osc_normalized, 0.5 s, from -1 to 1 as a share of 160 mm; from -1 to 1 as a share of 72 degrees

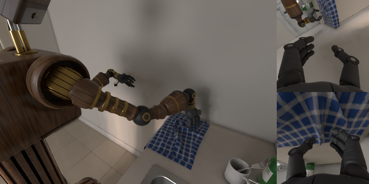R 619 -615 961, 4 -26 -97, 100 -3 4, 40, tips 0 -30 145, 23 28 147, 0 28 147, -23 28 147. L 665 -76 1122, 13 -95 -28, 48 30 -82, 49, tips 0 34 145, 23 -33 147, 0 -32 147, -23 -33 147. Camera -137 -731 1569, 72 53 -45, 59 -81 -2

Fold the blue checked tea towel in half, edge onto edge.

[-0.024, 0.001, -0.141, 0.001, 0.029, 0.020, 0.36, 0.000, 0.000, 0.000, 0.000, 0.000, 0.000, 0.000, 0.000, 0.000, 0.000, 0.000, 0.000, 0.000, 0.000, 0.000, 0.000, 0.000, 0.000, 0.22, 0.000, 0.000, 0.000, 0.000, 0.000, 0.000, 0.000, 0.000, 0.000, 0.000, 0.000, 0.000]
